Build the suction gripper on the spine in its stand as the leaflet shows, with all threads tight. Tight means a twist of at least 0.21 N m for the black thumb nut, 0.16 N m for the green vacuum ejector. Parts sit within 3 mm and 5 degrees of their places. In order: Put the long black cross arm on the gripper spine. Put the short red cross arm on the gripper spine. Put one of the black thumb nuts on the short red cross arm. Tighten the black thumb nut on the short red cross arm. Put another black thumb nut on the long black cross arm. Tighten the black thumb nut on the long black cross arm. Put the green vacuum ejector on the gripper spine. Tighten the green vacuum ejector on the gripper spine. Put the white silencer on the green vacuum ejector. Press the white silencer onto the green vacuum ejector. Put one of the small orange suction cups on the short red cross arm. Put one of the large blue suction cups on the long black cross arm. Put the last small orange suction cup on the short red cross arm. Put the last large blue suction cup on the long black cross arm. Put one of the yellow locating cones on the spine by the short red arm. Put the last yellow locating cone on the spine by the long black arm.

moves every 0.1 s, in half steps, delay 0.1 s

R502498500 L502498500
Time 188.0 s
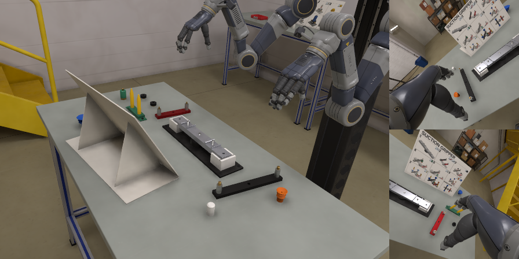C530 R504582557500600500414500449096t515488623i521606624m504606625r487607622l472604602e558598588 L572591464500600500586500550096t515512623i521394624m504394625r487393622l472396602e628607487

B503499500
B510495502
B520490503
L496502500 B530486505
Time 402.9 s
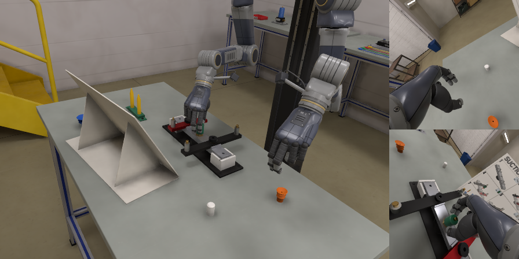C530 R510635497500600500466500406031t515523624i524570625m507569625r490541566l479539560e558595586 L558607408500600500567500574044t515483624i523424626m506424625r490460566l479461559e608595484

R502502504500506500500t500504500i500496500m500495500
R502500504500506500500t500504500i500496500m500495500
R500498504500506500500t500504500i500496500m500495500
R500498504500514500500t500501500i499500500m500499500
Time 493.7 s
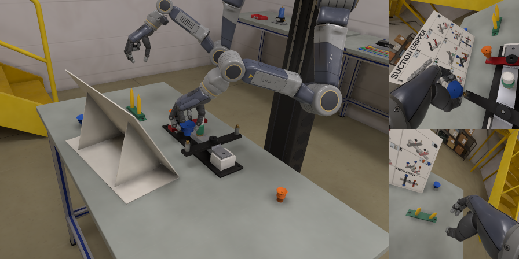C530 R445601574500600500406500466036t515521624i523572625m506573625r490541566l479539559e531595587 L500620466501600498599499487036t515478624i525428625m506426625r490457556l478458551e598592469

L502524500
L502518498
L502512498e504498498
L502506500e502498496
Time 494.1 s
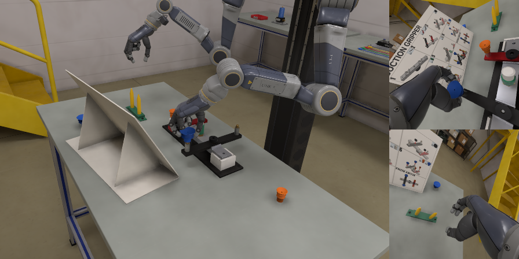C530 R445601574500600500406500466036t515521624i523572625m506573625r490541566l479539559e531595587 L500624466501600498599499487036t515478624i525428625m506427625r490457556l478458551e599592470

L502504500t503478494i497513497m500509498e500500498
Lt503481495i498511497m500508498e500500498
hold
hold
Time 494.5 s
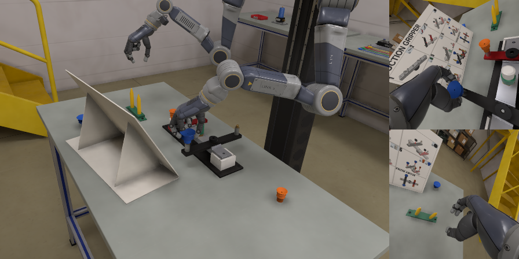C530 R445601574500600500406500466036t515521624i523572625m506573625r490541566l479539559e531595587 L500625466501600498599499487036t515478624i524428625m506427625r490457556l478458551e599592470

L502504502
L502508502
L502512500
L502510500
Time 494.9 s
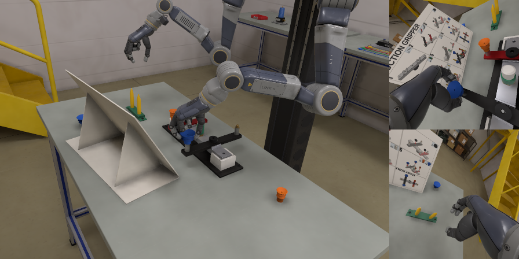C530 R446601574500600500406500466036t515521624i523572625m506573625r490541566l479539559e531595587 L500626466501600498599499487036t515478624i524428625m506427625r490457556l478458551e600592471

L502508502t502478494i498512497m500509498
Lt502476493i498514496m500510497
Lt502473492i498516496m500512497
hold
hold
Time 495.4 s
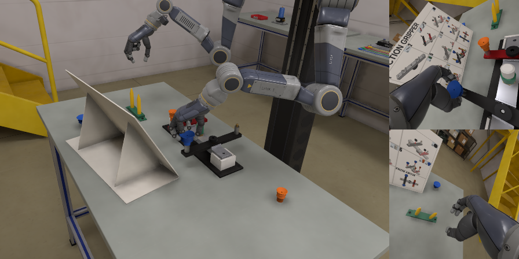C530 R446601574500600500406500466036t515521624i523572625m506573625r490541566l479539559e531595587 L500627466501600498599499488035t515477624i524428625m506427625r490457556l478458551e600593471

L504506502
L504508502
hold
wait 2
L504500504t501487497i499508498m500506498
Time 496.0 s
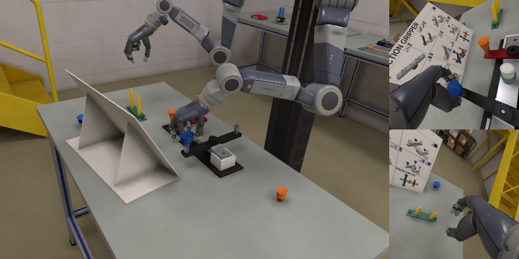C530 R445601574500600500406500466036t515521624i523572625m506573625r490541566l479539559e531595587 L500627466501600498599499488035t515477623i524428625m506427625r490457556l478458551e600593471

L504496504t500501500i500501500m500501500
L504498502500506500500t500501500i500498500m500499500
L502500500500510500500t500502500i500497500m500497500
L500498500500508500500t500502500i500496500m500495500
